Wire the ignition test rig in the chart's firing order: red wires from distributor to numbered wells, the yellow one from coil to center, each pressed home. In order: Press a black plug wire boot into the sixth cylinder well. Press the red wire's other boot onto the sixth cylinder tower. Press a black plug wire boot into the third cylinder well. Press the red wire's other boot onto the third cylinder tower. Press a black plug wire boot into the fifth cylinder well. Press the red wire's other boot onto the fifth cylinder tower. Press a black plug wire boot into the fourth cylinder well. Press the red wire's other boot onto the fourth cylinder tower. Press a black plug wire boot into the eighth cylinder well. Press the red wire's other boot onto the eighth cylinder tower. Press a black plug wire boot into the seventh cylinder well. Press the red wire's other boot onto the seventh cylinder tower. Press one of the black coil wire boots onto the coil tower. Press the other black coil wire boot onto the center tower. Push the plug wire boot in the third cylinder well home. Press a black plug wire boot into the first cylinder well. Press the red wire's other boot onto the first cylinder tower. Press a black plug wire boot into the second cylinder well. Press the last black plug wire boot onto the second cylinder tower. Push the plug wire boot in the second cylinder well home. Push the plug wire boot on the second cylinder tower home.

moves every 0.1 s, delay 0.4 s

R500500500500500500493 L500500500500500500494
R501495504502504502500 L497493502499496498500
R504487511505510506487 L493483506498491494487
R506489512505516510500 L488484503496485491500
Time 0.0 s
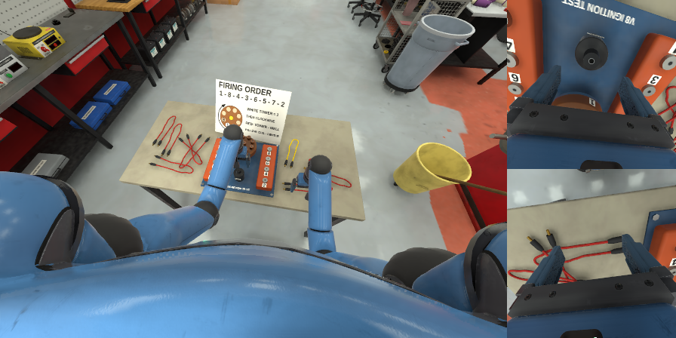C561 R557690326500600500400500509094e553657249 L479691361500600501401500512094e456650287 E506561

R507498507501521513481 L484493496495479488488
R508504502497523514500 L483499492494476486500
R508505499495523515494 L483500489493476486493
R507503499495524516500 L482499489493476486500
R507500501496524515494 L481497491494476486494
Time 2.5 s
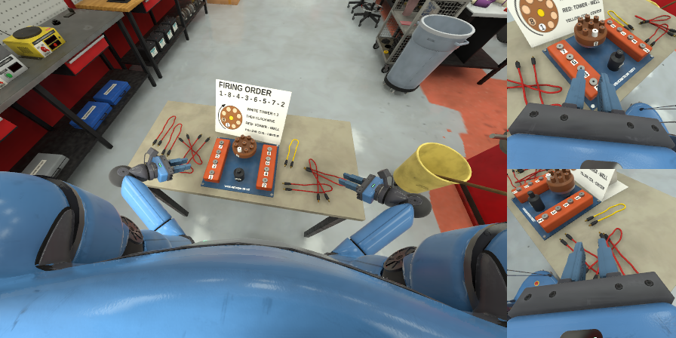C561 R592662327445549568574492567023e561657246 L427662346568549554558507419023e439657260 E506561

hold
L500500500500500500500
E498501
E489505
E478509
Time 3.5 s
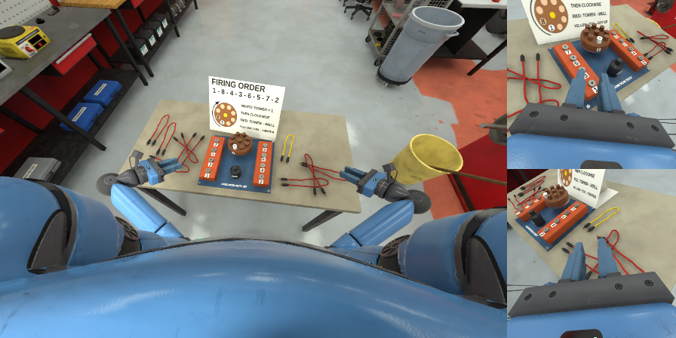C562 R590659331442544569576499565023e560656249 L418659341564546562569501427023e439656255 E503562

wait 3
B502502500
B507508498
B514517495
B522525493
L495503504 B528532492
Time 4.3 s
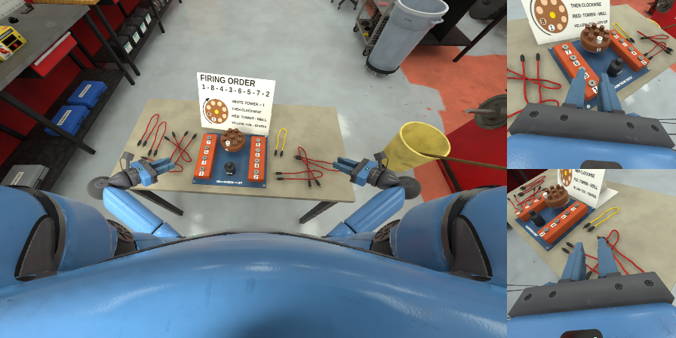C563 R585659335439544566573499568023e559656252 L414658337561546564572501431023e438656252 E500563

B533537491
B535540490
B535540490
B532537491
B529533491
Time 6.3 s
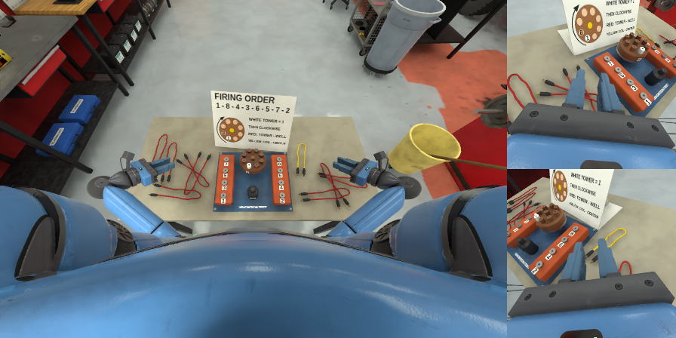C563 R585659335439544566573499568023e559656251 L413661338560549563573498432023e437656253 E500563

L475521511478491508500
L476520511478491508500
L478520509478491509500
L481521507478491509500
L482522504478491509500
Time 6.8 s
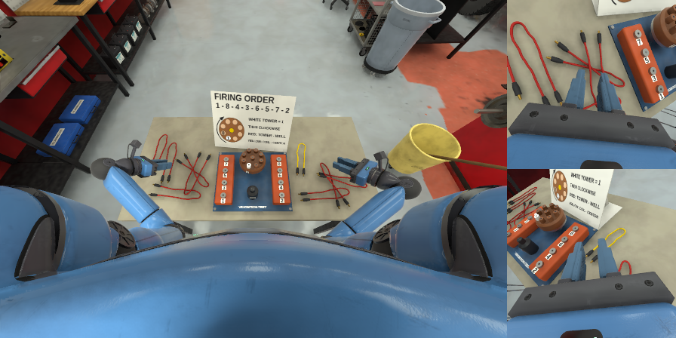C563 R585659335439544566573499568023e559656252 L401675345544578545584483448023e428654263 E500563

L483522502478491510500
L483519499478491510500
L483514497479491510500
L483508496479491511500
L484505494479492511500
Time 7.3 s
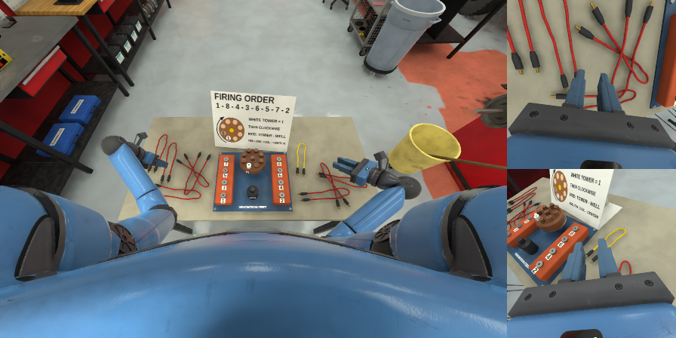C563 R585659335439544566573499568023e559656252 L389687350525596513594480472023e421648278 E500563

L487509491483494510500
L491514489488496508500
L496510493494498504500
hold
hold
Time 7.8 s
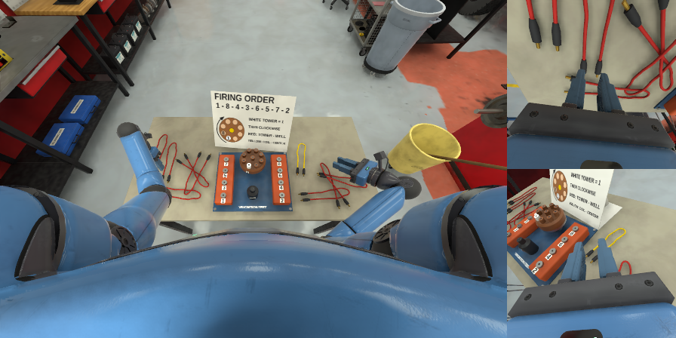C563 R585659335439544566573499568023e559656252 L380695348507597475600492494023e417639293 E500563

L500500499
L500503500500500500500
L500514501496499500500
L500524501493498500500
L500522499495498500500
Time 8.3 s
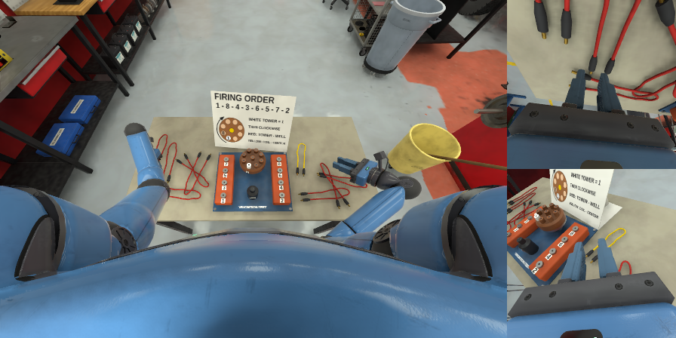C563 R585659335439544566573499568023e559656252 L377699345501593464600499499023e416637296 E500563

L501515496
L501510495
L501508495
L501506496
L501504497
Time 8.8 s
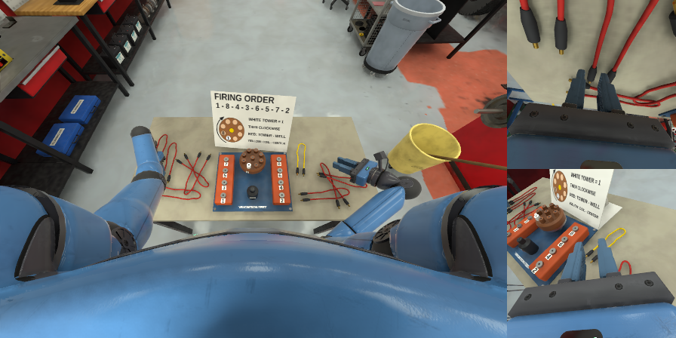C563 R585659335439544566573499568023e559656252 L377707345502590457600499501023e414632301 E500563

L500502499
hold
L500500500500500500477
hold
hold
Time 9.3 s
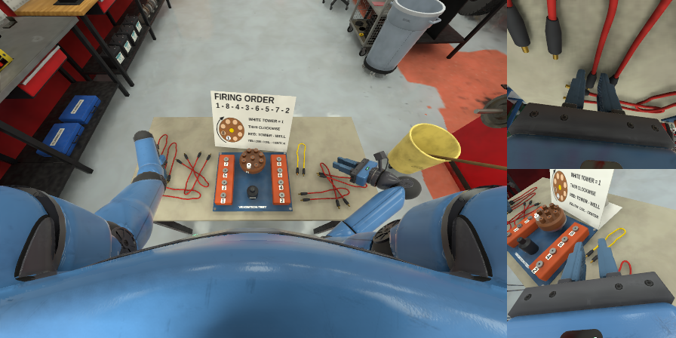C563 R585659335439544566573499568023e559656252 L378711343502591458600499501023e414633300 E500563

hold
L500500500
hold
L500499500
L500491500
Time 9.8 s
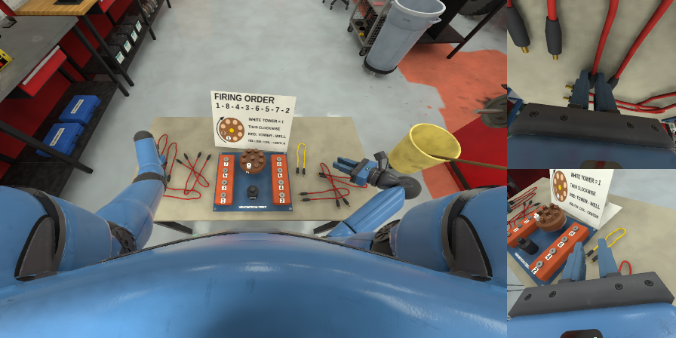C563 R585659335439544566573499568023e559656252 L378711343502591458600499501014e414633300 E500563

L500482500
L500473499
L500470498
L501480499499500500500
L500493500
L500499500
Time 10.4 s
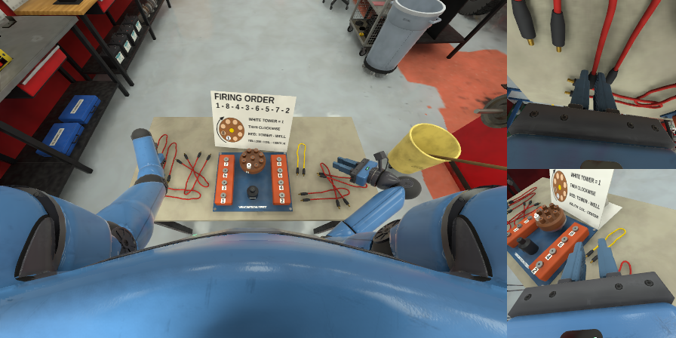C563 R585659335439544566573499568023e559656252 L378706343502591458600499501013e415635299 E500563

hold
L502499502501500500500
L512492509506501499500
L523485516512503498500
L534482521517504498500
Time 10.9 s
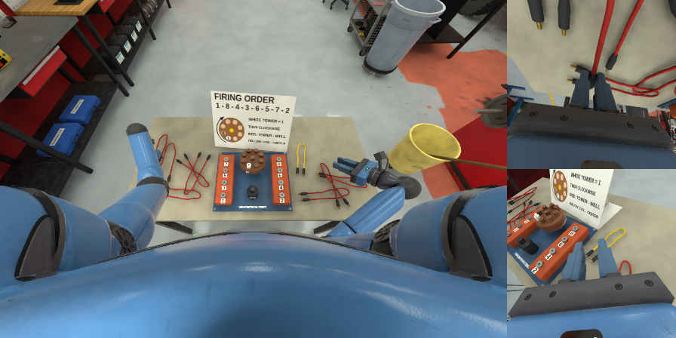C563 R585659335439544566573499568023e559656252 L378699343502590457600499501013e416636297 E500563

L541481524519504497500
L546479524520505496500
L547476522520505495500
L547471518520505495500
L547467514519506495500
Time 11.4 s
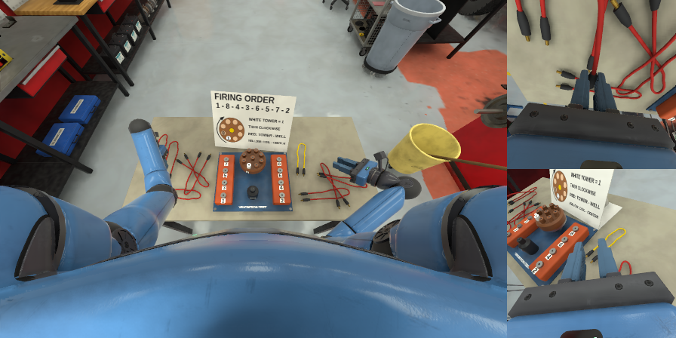C563 R585659335439544566573499568023e559656252 L390692351502597476600497496013e422641292 E500563

L547465511518506494500
L547463509518505494500
L548461506518505494500
L548461504517505494500
L548463502517506494500
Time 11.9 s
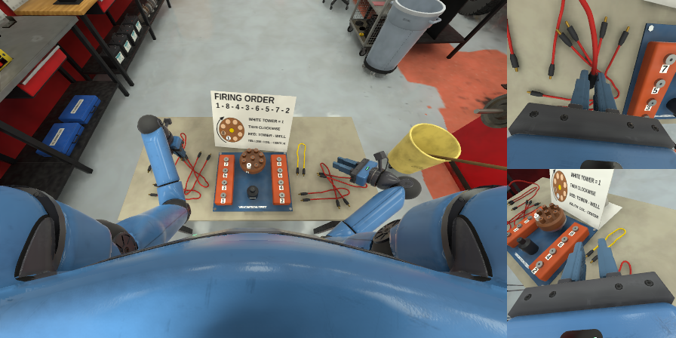C563 R585659335439544566573499568023e559656252 L416677360510599513598492484013e432649282 E500563

L549465501517506494500
L551466500517507494500
L553468499517508494500
L554472497517508493500
L555475495517509492500
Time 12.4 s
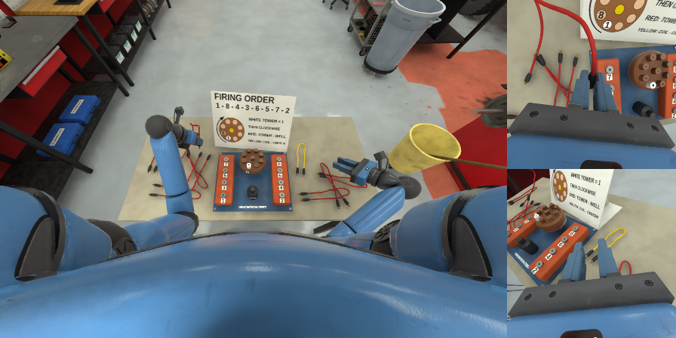C563 R585659335439544566573499568023e559656252 L442655362522588542595490471013e439652274 E500563

L557478494516509492500
L558481494515509493500
L558485493515509493500
L559489493515509492500
L559495494514509492500
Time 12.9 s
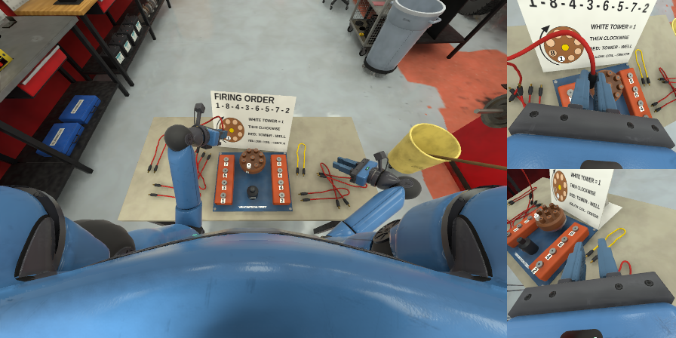C563 R585659335439544566573499568023e559656252 L472639360540567563588490454014e445655265 E500563

L558500494513509493500
L556507493512508494500
L555514492511507495500
L551522491509507496500
L546531490507506497500
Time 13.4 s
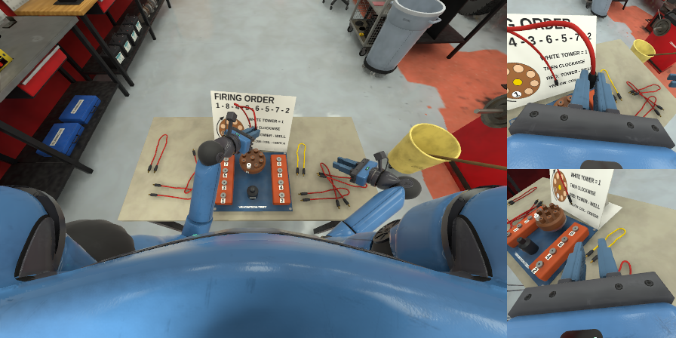C563 R585659335439544566573499568023e559656252 L505633356559542569578493438013e447656255 E500563

L536543490504504500500
L527553490501503503500
L514561493498502505500
L502565496496500506500
L493561498494499507500
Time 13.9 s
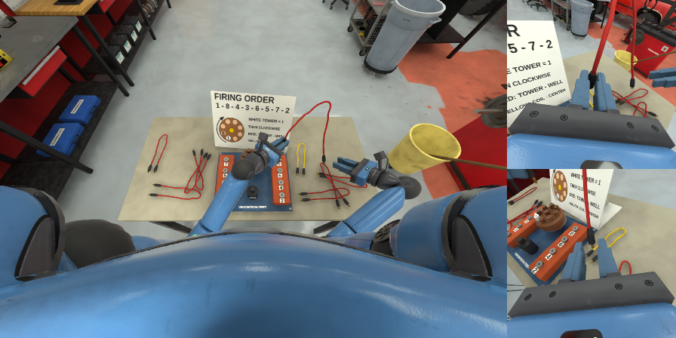C563 R585659335439544566573499568023e559656252 L533645351570526567569499428013e447656251 E500563

L489553499493498507500
L488540499494498505500
L490528498496498504500
L494514499
L498504499
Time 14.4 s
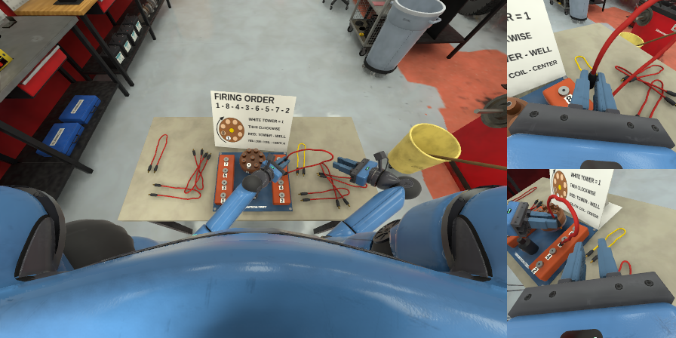C563 R585659335439544566573499568023e559656252 L537677348567537564568502427013e446656249 E500563

L500500500499500500500
L500500500
hold
hold
hold
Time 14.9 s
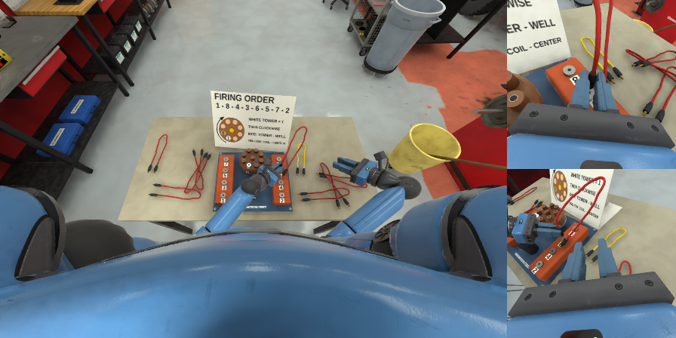C563 R585659335439544566573499568023e559656252 L533688347564543564570501429013e445656248 E500563

hold
hold
hold
hold
L500500500
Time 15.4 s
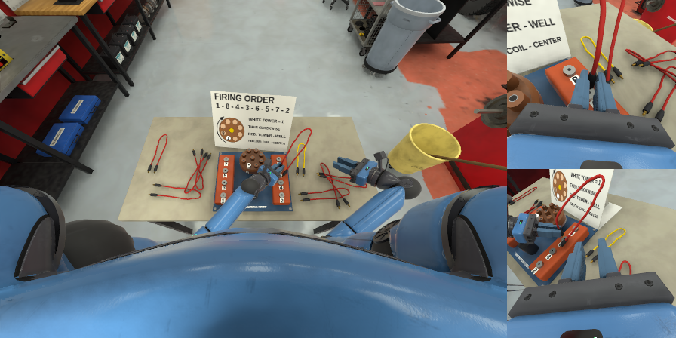C563 R585659335439544566573499568023e559656252 L533688348564544563570501429013e445656248 E500563

L501505500
L501510499
L499508499
L497504499
L499502497
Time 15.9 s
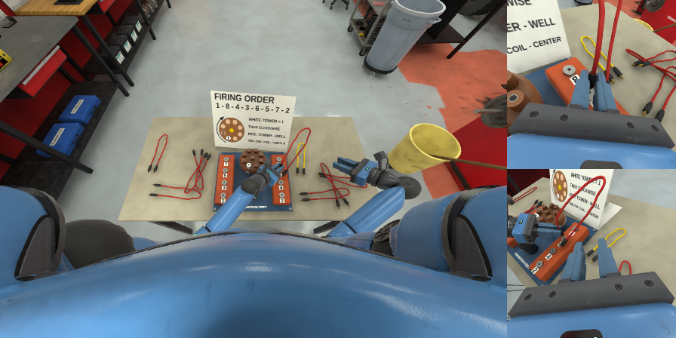C563 R585659335439544566573499568023e559656252 L533688348564544563570501429013e445656248 E500563

L501502496
L502502500
L503503502
L501505501
L500509500
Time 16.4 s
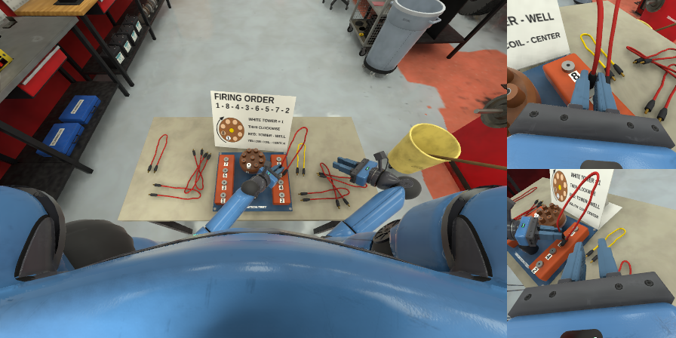C563 R585659335439544566573499568023e559656252 L533691347564543564570501429013e445656248 E500563

L500512500
L500513500
L500513500
hold
hold
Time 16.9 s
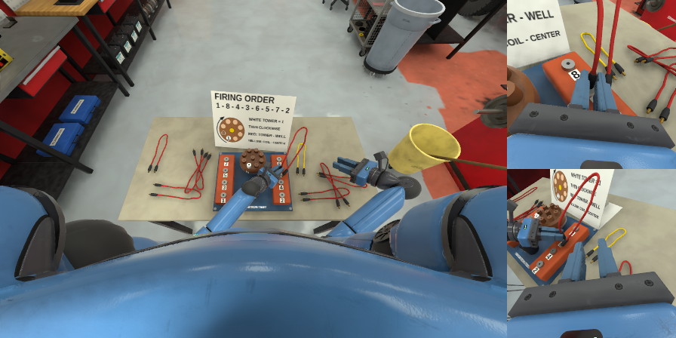C563 R585659336439544566573499568023e559656252 L534692348564542564570501429013e446656249 E500563

hold
L500504500
L500500501
L500499501
L500498501500500501514
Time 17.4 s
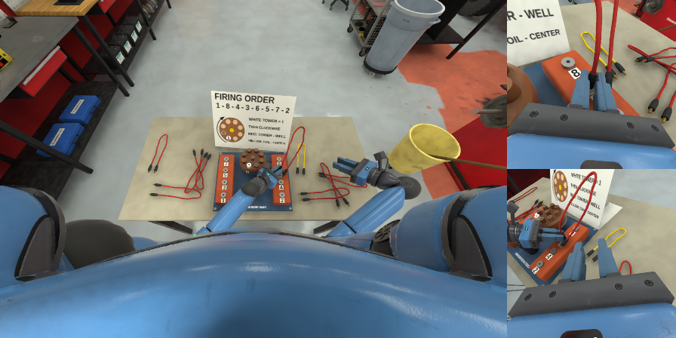C563 R585659336439544566573498568023e559656252 L534693348565541564570501429013e446656249 E500563

L500498500501500500509
L500498501500500500500
hold
hold
hold
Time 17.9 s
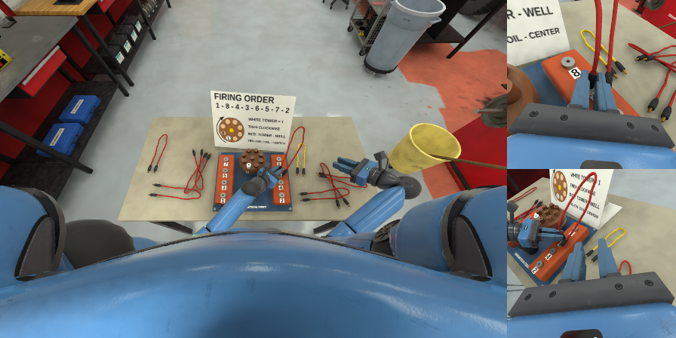C563 R585659335439544566573499568023e559656252 L533693347564544563570501429013e445656249 E500563

L499500498
L493495492
L486490486
L483488484
L485488485
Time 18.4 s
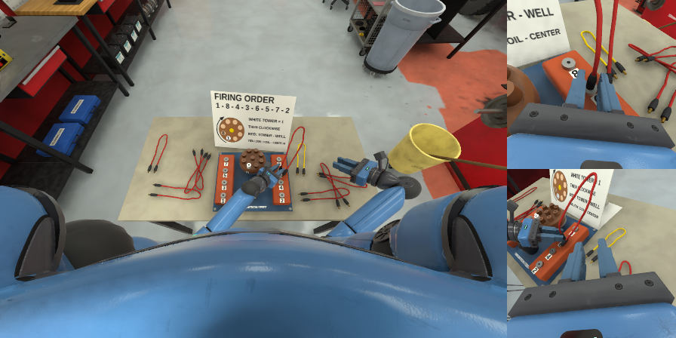C563 R585659335439544566573499568023e559656252 L533693347564544563570501429022e445656249 E500563

L491492491
hold
hold
hold
L500500500
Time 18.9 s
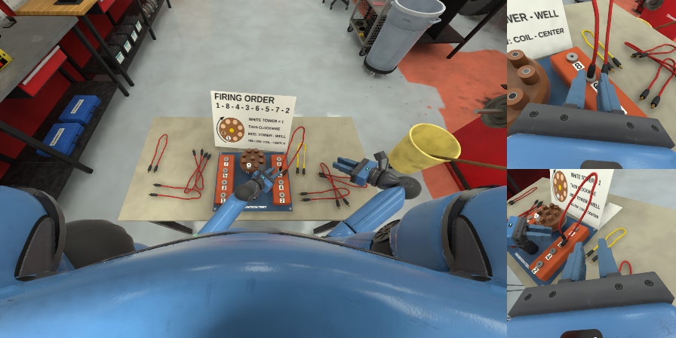C563 R585659335439544566573499568023e559656252 L526687340564544563570501429022e439656241 E500563

hold
hold
L500500499
L500500499
hold
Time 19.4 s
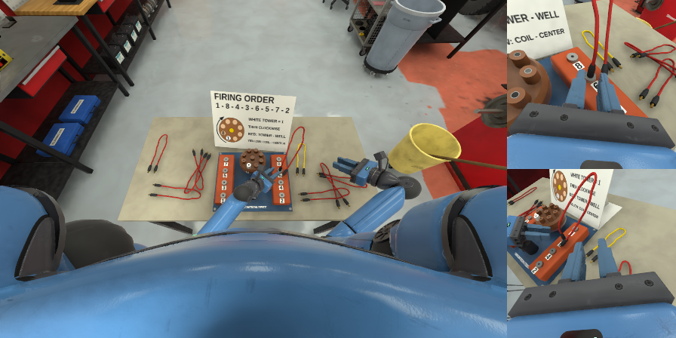C563 R585659335439544566573499568023e559656252 L526687340564544563570501429022e439656240 E500563

hold
R493504502505493492500 L489489494500499500504
R486507504511486484500 L475480489499498501500
R481508503513483483500 L460480492496497504500
R480507502514482484500 L449483499494496505500
R479505501515480487500 L442488504493495505497
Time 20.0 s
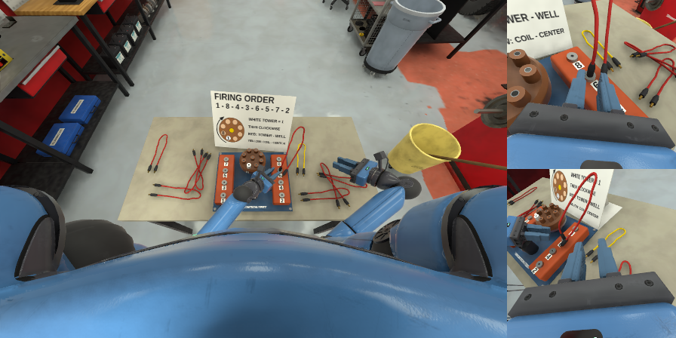C563 R585659335439544566573499568023e559656252 L526687340564544563570501429022e438656240 E500563

R478504500515479489500 L441491507492495505500
R477505499516480490500 L440491508493495505500
R477505498516480491500 L440489507495496503500
R476504496517479492500 L441487506497496502500
R476504496517479493500 L442487505498497501500
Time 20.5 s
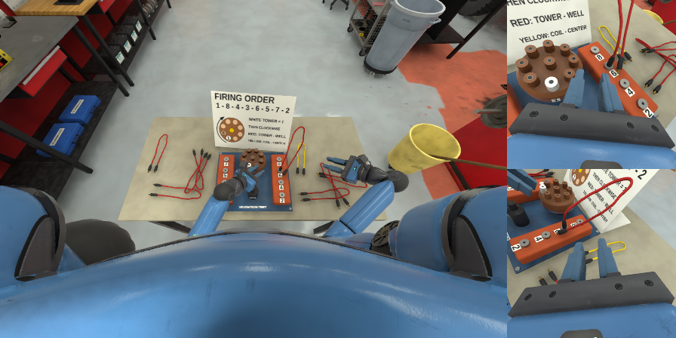C563 R576662337433547557543462582023e558656252 L503678338557553563574500433026e436654229 E500563

R476505496517479493500 L442487504499498500500
R476506496517479493500 L443487503499499499500
R477507497517480492500 L443488504500500498500
R478508497518480491500 L442489504502502497500
R478510497517480490500 L440490504503503496500
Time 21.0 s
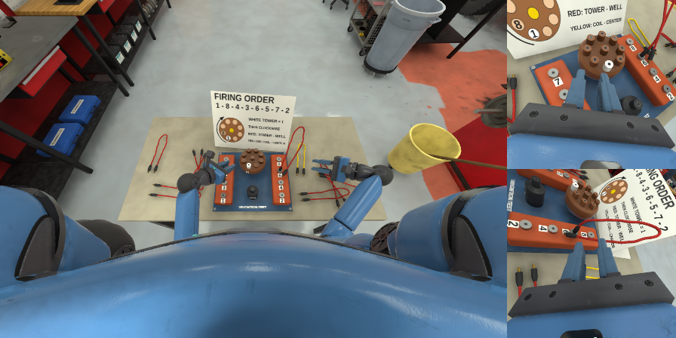C563 R563665337421544542502433574023e557656253 L471671341550560562579498438023e445654227 E500563

R478511497517481490500 L440491503505504496500
R480512496517481490500 L443488498507504496500
R481512495517480490500 L448485492507504497500
R483512495517480489500 L460486486507504499500
R485512495516480489500 L474489483506503501500
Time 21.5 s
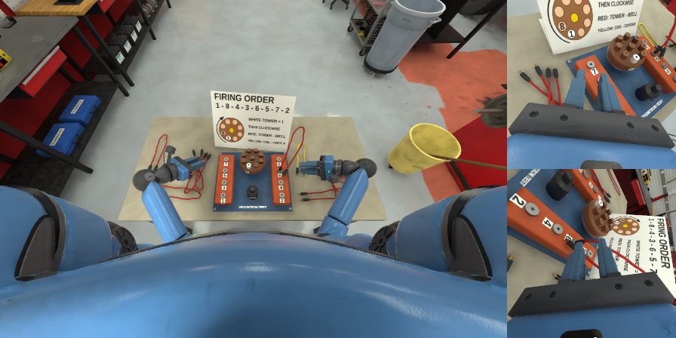C563 R550669335415547524465416541023e556656254 L439665343554556562577495437023e448656241 E500563

R486512494516480489500 L487494489503502501500
R488512494516480489500
R489512495515480489500
R490512495515479490500
R492512495515478490500
